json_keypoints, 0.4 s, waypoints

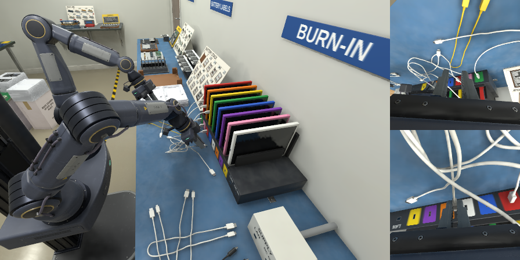R 605 -46 54, 56 -13 -82, 23 97 0, 7. L 438 184 134, 47 -33 -82, 57 82 0, 23. Base. Camera 432 -585 607, 20 74 -64, 97 -24 1
{"right": {"points": [538.4, -30.3, 152.0, 602.2, -59.3, 53.6, 608.4, -33.2, 53.6]}, "left": {"points": [381.3, 223.3, 232.7, 449.8, 201.3, 134.4, 425.4, 166.4, 134.4]}, "base": [0.0, 0.0, 0.000]}

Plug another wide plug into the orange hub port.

{"right": {"points": [560.0, -80.8, 145.8, 628.0, -95.5, 47.2, 628.9, -71.3, 47.2]}, "left": {"points": [381.2, 222.5, 233.0, 449.8, 200.6, 134.6, 425.3, 165.7, 134.6]}}
